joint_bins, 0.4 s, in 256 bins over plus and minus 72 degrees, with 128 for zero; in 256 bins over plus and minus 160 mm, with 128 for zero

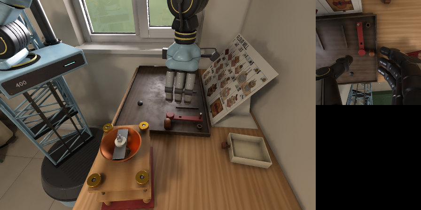R joints -44 38 -31 95 22 53 72, 712 256 1039, 1 -2 -100, 38 -93 2, 67, tips 0 -53 176, 30 37 178, 0 38 178, -30 37 178. Torso joints 554. Camera 912 -141 1364, -46 60 -66, 81 59 -3

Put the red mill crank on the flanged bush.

128 133 132 126 128 124 124 71 128 139 128 128 126 128 128 125 128 128 126 128 128
